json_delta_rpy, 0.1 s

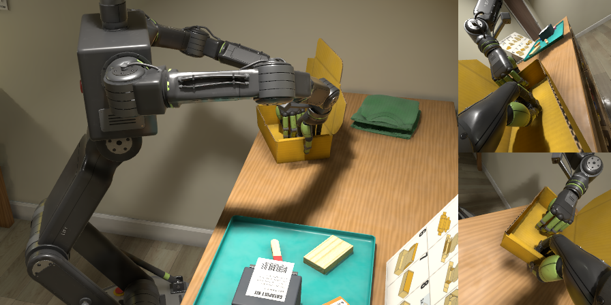R 524 -14 879, 0 -17 -99, -1 99 -17, 5, tips 16 47 121, 21 66 124, 4 67 124, -13 66 121, -27 75 109. L 502 116 856, 2 -28 -96, -7 96 -28, 0, tips 15 -51 121, 23 -53 126, 5 -50 124, -13 -51 122, -27 -53 110. Base. Camera 66 -1422 1732, 14 85 -50, 98 -17 -2

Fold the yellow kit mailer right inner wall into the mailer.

{"right": {"position": {"x": 0.2, "y": -0.4, "z": -0.4}, "grip": 0.00, "index": {"index_x": -0.3, "index_y": -1.0, "index_z": 0.2}, "middle": {"middle_x": -0.1, "middle_y": -1.2, "middle_z": 0.8}}, "left": {"position": {"x": -0.9, "y": 1.0, "z": 9.1}, "rotation": {"roll": 0.0, "pitch": 0.1, "yaw": 1.1}}}
